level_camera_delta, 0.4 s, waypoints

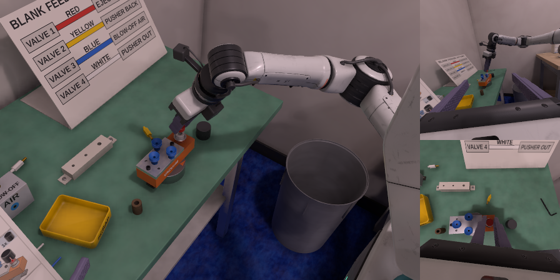R -24 641 620, -32 90 30, 69 0 72, 21. L -79 558 219, 24 7 97, 97 3 -24, 128. Camera 1602, 5 74 67, 100 -7 0

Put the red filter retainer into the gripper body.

R500503500501501500496 L500500500
